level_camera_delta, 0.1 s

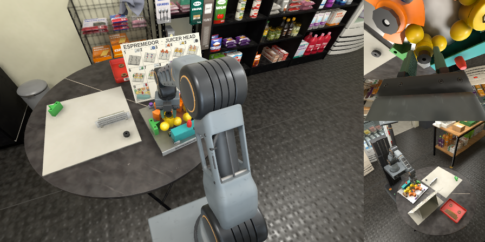R -57 550 528, 0 100 0, 100 0 5, 39. Base. Head -20 49. Camera 665, 0 75 66, 100 0 0

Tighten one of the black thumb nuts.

R500500500500500500461
